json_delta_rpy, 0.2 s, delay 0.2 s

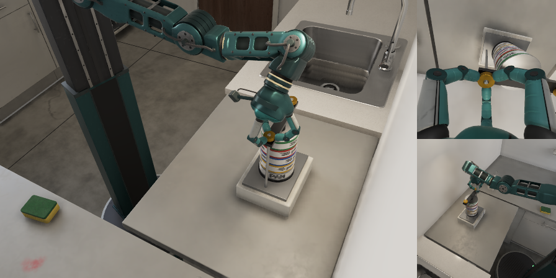R 649 114 270, 0 0 -100, 1 100 0, 26, tips 0 -22 135, 18 11 135, -17 10 136. Base. Camera 1064 -404 932, -56 43 -71, 66 74 -7

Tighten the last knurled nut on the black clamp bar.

{"arm": {"position": {"x": -0.2, "y": 0.5, "z": 0.2}, "rotation": {"roll": 0.0, "pitch": -0.1, "yaw": 7.5}, "grip": 0.19, "thumb": {"thumb_x": 0.0, "thumb_y": -1.3, "thumb_z": 0.6}}}
